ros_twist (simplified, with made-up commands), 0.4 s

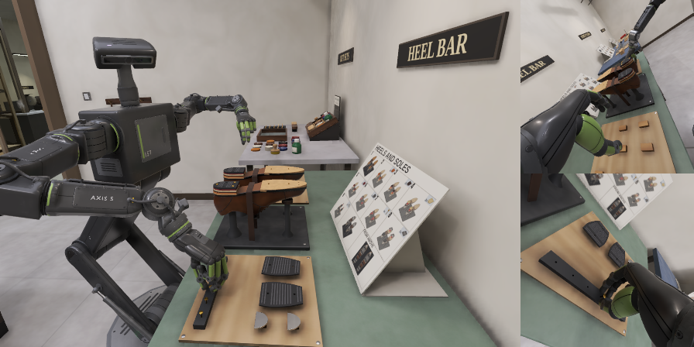R 473 -344 838, 4 -19 -98, 97 23 0, 7, tips 15 35 124, 24 58 125, 6 56 125, -10 40 66, -21 39 60. L 314 317 1032, 19 -28 -94, -51 79 -34, 67, tips 15 -6 124, 24 -88 126, 7 -87 126, -10 -41 66, -22 -39 59. Base. Camera 771 -802 1285, -31 89 -32, 95 32 -4

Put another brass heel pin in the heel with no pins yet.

right_twist: {linear: {x: 0.000, y: 0.000, z: 0.000}, angular: {x: 0.00, y: 0.00, z: 0.00}}
right_gripper: {position: 0.000}
right_thumb: {thumb_x: 0.000, thumb_y: 0.010, thumb_z: 0.000}
right_index: {index_x: 0.000, index_y: -0.012, index_z: 0.000}
right_middle: {middle_x: 0.000, middle_y: -0.012, middle_z: 0.001}
right_ring: {ring_x: 0.000, ring_y: 0.000, ring_z: 0.000}
right_little: {little_x: 0.000, little_y: 0.000, little_z: 0.000}
left_twist: {linear: {x: 0.000, y: 0.000, z: 0.000}, angular: {x: 0.00, y: 0.00, z: 0.00}}
left_gripper: {position: 0.066}
left_thumb: {thumb_x: 0.000, thumb_y: 0.000, thumb_z: 0.000}
left_index: {index_x: 0.000, index_y: 0.000, index_z: 0.000}
left_middle: {middle_x: 0.000, middle_y: 0.000, middle_z: 0.000}
left_ring: {ring_x: 0.000, ring_y: 0.000, ring_z: 0.000}
left_little: {little_x: 0.000, little_y: 0.000, little_z: 0.000}
cmd_vel: {linear: {x: 0.000, y: 0.000}, angular: {z: 0.000}}
